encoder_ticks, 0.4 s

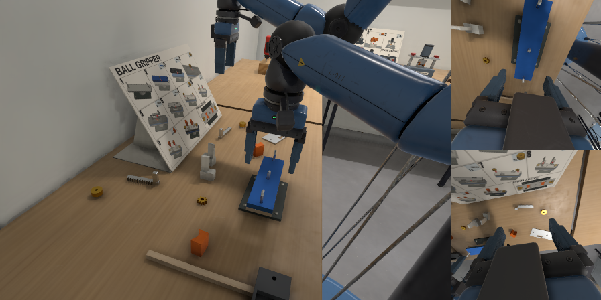R joints 13 19 93 0 -112 -13, 530 -319 237, 0 0 -100, 0 -100 0, 94. L joints -41 -7 107 0 -100 -50, 318 12 139, 0 0 -100, -100 1 0, 80. Torso joints 845. Base. Camera 292 459 426, 23 -82 -52, -95 -30 6
2195,2263,3102,2048,779,1901,94,1587,1970,3261,2048,913,1480,80,845,0,0,2048

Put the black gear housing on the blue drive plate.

2195,2263,3102,2048,779,1901,94,1587,1970,3270,2048,903,1480,80,845,0,0,2048
